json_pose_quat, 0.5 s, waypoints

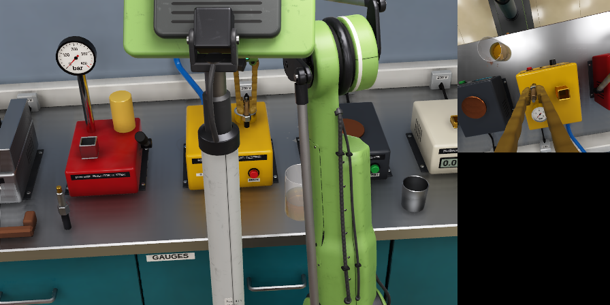R 682 142 235, 0 0 -100, 0 100 0, 9. Camera -848 206 1211, 81 -1 -59, -4 -100 -4
{"arm": {"position": [0.682, 0.142, 0.235], "rotation": [0.000, -0.002, 1.000, -0.001], "gripper": 0.009}}

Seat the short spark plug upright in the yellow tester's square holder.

{"arm": {"position": [0.733, 0.226, 0.231], "rotation": [0.003, -0.002, 1.000, 0.004], "gripper": 0.000}}
